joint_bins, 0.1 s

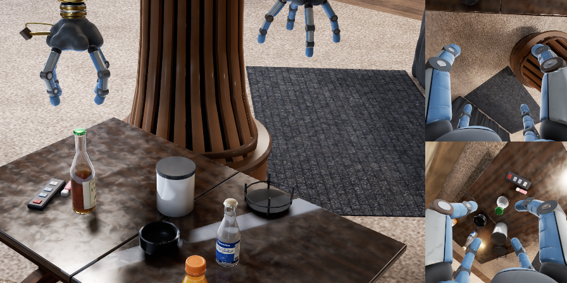R joints 14 20 -2 85 3 -93 -148, 728 -368 323, 21 1 -98, -71 69 -14, 117, tips 0 -68 179, 69 0 179, 0 69 179, -69 0 179. L joints 44 -14 -37 126 -9 -115 78, 432 246 351, 0 0 -100, 0 -100 0, 195, tips 0 110 179, 110 0 179, 0 -110 179, -110 0 179. Torso joints 423. Camera 2229 -282 996, -87 14 -47, 14 99 4

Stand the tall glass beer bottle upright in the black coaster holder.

128 127 128 123 128 136 129 123 128 129 128 127 128 128 128 127 128 129 128 128 128 128 128 128 128 128 128 255 128 128 128 128 128 128 128 128 128 128 128 128 128
